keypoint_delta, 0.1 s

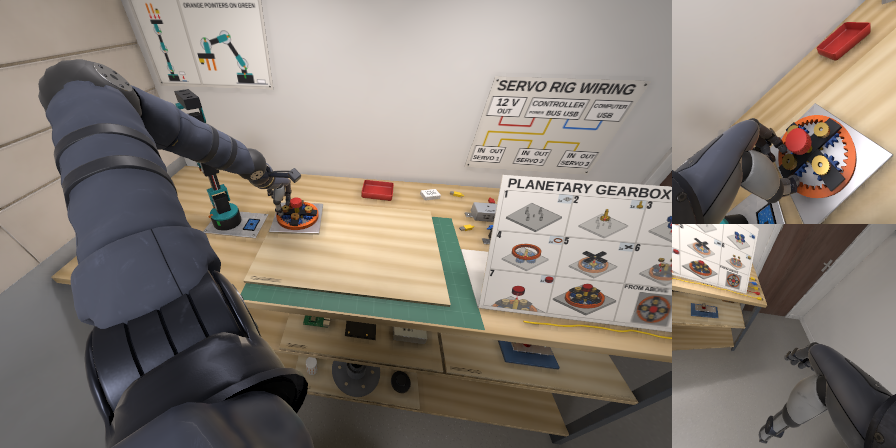R 534 278 -218, 0 100 0, 79 0 62, 96, tips 15 -12 123, 21 106 124, 4 106 125, -13 107 122, -28 104 102. L -161 491 669, 0 100 0, -24 0 -97, 24, tips 16 -20 124, 15 -74 126, 6 -44 74, -10 -41 65, -21 -39 59. Base. Head 52 40. Camera 546, 0 64 77, 100 0 0

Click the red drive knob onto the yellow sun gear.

R500500500 L501501499504500506496500494t500496500i500506499m500500500r500501500l500500501 B500500500
